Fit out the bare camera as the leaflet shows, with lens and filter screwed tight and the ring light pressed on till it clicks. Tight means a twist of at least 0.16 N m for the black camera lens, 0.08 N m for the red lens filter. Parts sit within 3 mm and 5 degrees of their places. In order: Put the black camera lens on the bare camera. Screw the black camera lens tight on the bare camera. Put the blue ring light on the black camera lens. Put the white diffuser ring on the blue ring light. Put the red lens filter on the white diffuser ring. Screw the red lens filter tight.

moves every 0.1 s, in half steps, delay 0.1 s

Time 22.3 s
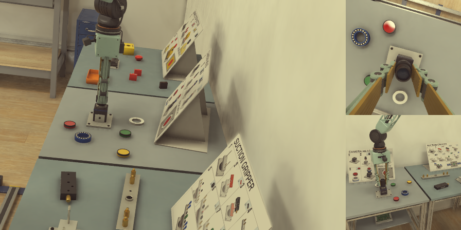C524 R460686701500600500499500600042e413518632

R500500500500582500500
R500498502500582500500
R500498502500584500500
R500498502500584500500
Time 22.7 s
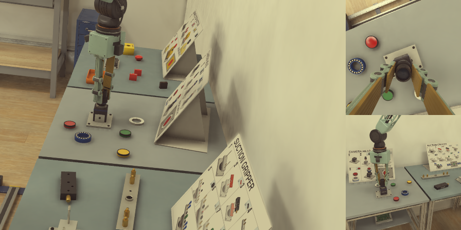C524 R460686701500600500558500581042e413518632

R500498500500582500500
R500498500500582500500
R500498500500582500500
R500498500500582500500
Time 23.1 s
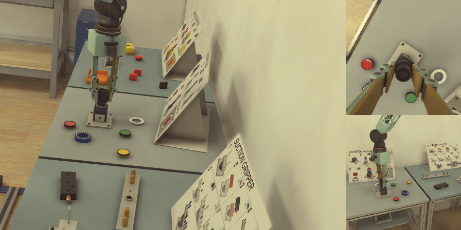C524 R460686701500600500595500532042e413518632

R500498500500582500500
R500498500500582500500
R500498500500570500500
R500498500500538500500
